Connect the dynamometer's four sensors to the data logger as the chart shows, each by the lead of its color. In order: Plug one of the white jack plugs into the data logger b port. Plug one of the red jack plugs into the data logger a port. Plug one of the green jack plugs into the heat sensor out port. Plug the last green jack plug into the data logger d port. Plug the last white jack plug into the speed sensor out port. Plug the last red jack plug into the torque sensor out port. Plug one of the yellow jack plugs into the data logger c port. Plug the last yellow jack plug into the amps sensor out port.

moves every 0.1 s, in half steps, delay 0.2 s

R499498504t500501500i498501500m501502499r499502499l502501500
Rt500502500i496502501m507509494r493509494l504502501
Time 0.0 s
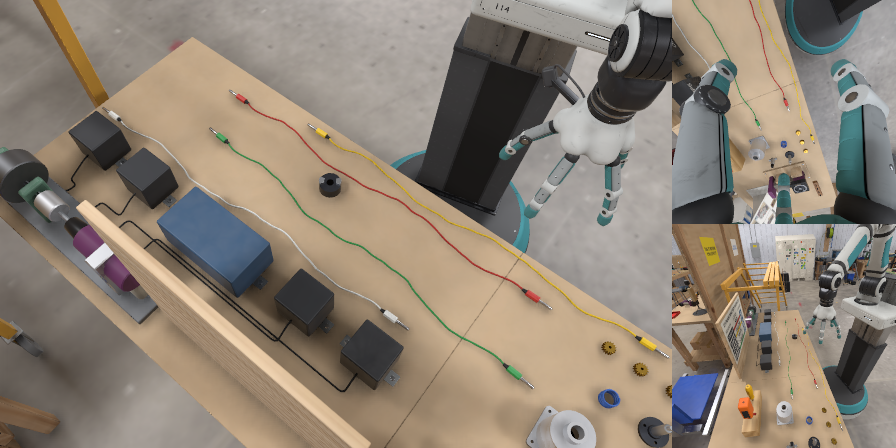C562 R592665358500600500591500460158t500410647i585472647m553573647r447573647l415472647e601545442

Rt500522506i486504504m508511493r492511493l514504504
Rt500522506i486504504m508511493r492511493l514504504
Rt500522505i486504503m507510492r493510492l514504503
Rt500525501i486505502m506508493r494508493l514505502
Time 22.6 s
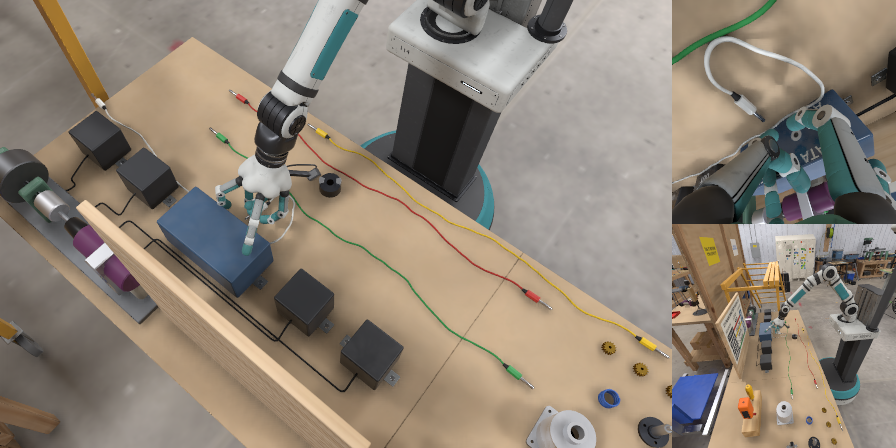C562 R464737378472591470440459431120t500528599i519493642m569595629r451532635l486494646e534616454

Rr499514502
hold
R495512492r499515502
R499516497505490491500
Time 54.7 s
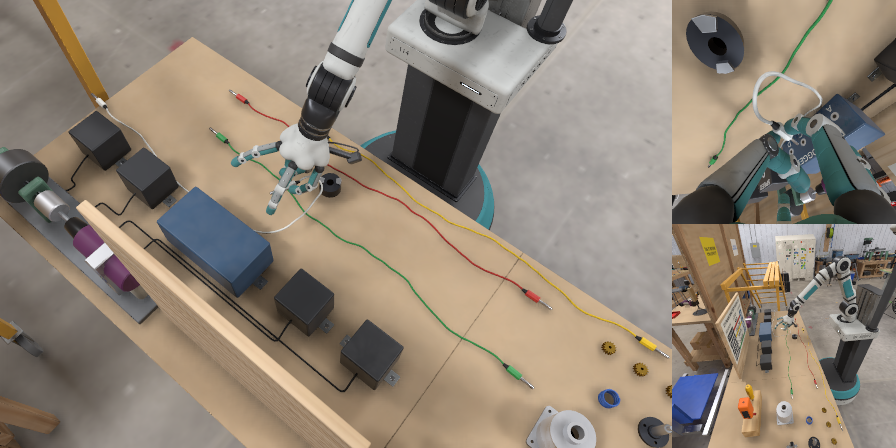C562 R482728392466592480421461453139t500528600i512497645m552572643r432594630l488497644e550604466

hold
hold
hold
hold
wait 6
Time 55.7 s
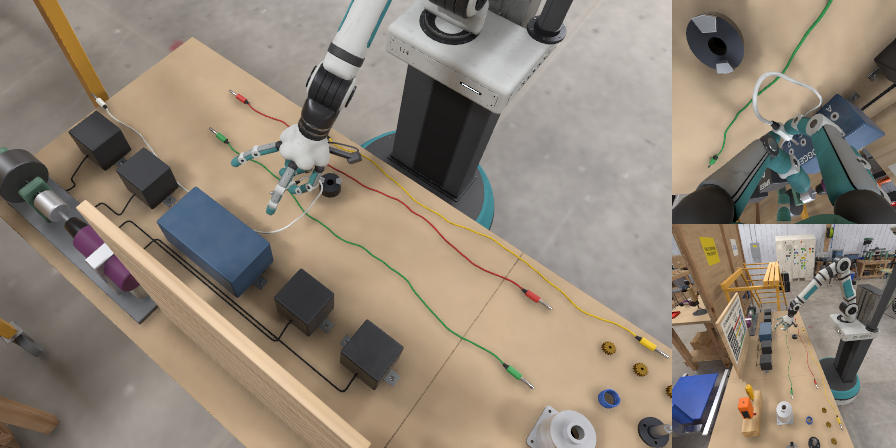C562 R482728392466592480421461453139t500528600i512497645m552572643r432594630l488497644e550604466

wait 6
R487510506500492500500
R473520509500484500500
R465528504501476498500
R464528494501470498500
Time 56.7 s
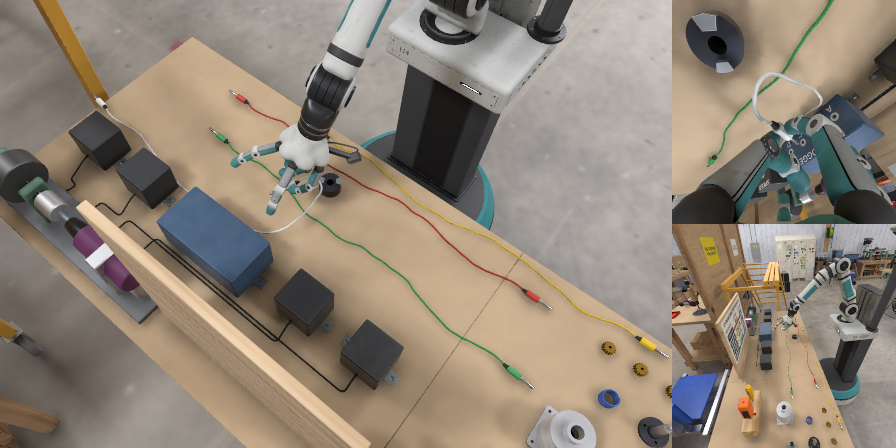C562 R481728392467592479422461451139t500528600i512497645m552572643r432594630l488497644e549604466

R466528479501468498500
R469524470501470498500
R476520471501476498500
R483514482500482500500
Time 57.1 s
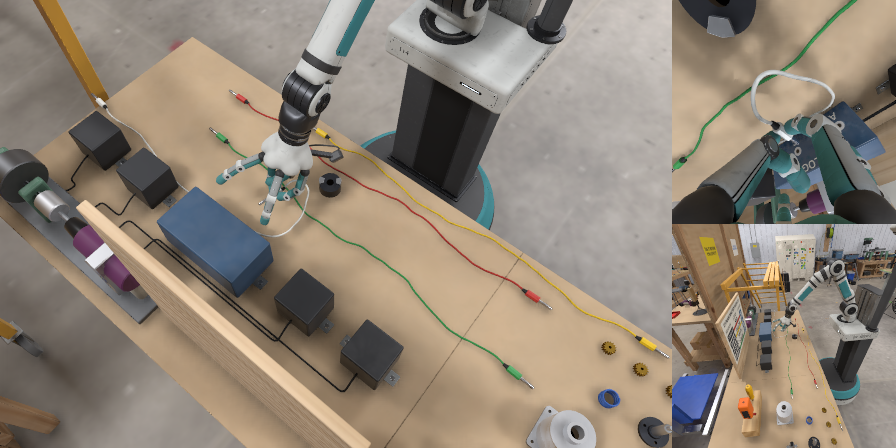C562 R473735390473593474433463436139t500528600i512497645m552572643r432594630l488497644e542609462

R491508492m507510495
Rm505512495
Rm503513495r499502498
Rm501514495r498503498
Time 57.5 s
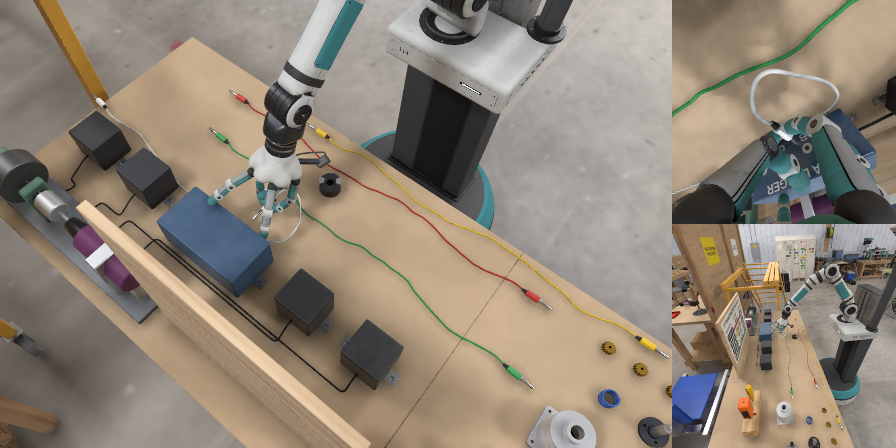C562 R469738385477593471442463427137t500528600i512497645m553569643r432594630l488497644e537612458

R501496498m501515495
R504492505m501515495r499501499
R510490511
R511488516
